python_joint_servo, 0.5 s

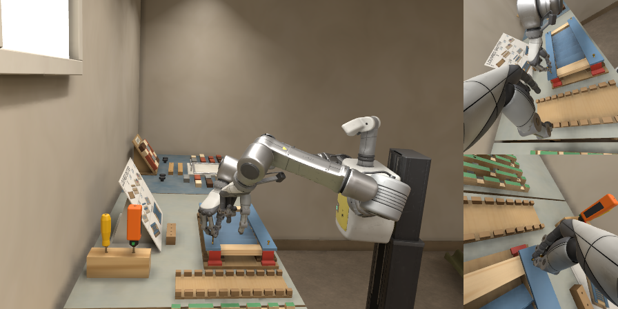R joints 104 4 -78 67 85 -62 36, 615 302 950, -8 -11 -99, 61 78 -14, 0, tips 18 45 134, 26 56 135, 6 55 134, -11 45 65. L joints 73 102 -55 92 133 -79 -45, 535 520 1068, 0 0 -100, -53 85 0, 44, tips 12 -9 132, 16 -93 134, 7 -47 80, -11 -43 71. Torso joints 593. Base. Camera 484 1606 1475, 7 -98 -18, -99 -8 6
right.servo_j([1.822, 0.073, -1.357, 1.178, 1.484, -1.081, 0.625])
right.gripper.move(0.000)
right.move_thumb(0.018, 0.045, 0.134)
right.move_index(0.026, 0.056, 0.135)
right.move_middle(0.006, 0.055, 0.134)
right.move_ring(-0.011, 0.045, 0.065)
left.servo_j([1.270, 1.786, -0.957, 1.613, 2.328, -1.376, -0.792])
left.gripper.move(0.044)
left.move_thumb(0.012, -0.009, 0.132)
left.move_index(0.016, -0.093, 0.134)
left.move_middle(0.007, -0.047, 0.080)
left.move_ring(-0.011, -0.043, 0.071)
torso.move(0.593)
base.move(0.000, 0.000, 0.000)

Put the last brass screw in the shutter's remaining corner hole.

right.servo_j([1.822, 0.072, -1.359, 1.176, 1.485, -1.078, 0.626])
right.move_thumb(0.018, 0.047, 0.133)
right.move_index(0.025, 0.055, 0.134)
right.move_middle(0.006, 0.054, 0.134)
left.servo_j([1.258, 1.784, -0.944, 1.610, 2.327, -1.378, -0.793])
left.gripper.move(0.045)
left.move_index(0.016, -0.092, 0.133)
left.move_middle(0.007, -0.047, 0.079)
torso.move(0.587)
